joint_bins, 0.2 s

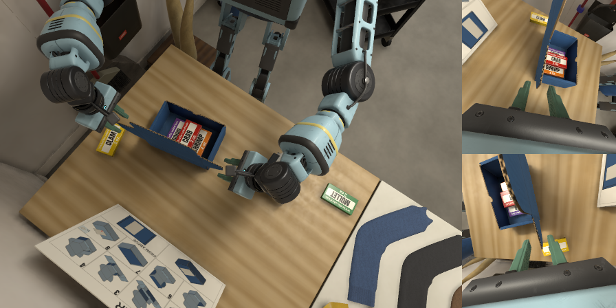R joints 95 17 -67 47 82 -96 -61, 623 -166 996, -9 21 -97, 100 0 -10, 34. L joints 85 22 -57 47 98 -86 -71, 621 154 971, -8 -64 -76, -100 0 10, 35. Torso joints 480. Base. Camera 803 209 1766, -27 -7 -96, -39 92 4

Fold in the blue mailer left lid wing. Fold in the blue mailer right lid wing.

123 128 126 129 127 133 128 79 123 123 127 127 125 134 128 80 128 128 128 128
